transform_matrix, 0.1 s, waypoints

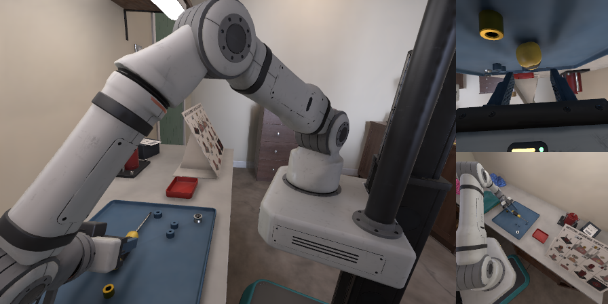R 422 374 832, 27 -80 -54, 95 32 0, 56. Base. Camera 85 629 1164, 35 -88 -31, -92 -38 6
matrix: -0.169 0.949 0.266 0.422 0.517 0.315 -0.796 0.374 -0.839 0.003 -0.543 0.832; gripper: 0.056
base: 0.000 0.000 0.000

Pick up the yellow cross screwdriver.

matrix: -0.169 0.949 0.266 0.423 0.517 0.315 -0.796 0.374 -0.839 0.004 -0.544 0.816
base: 0.001 0.000 0.000
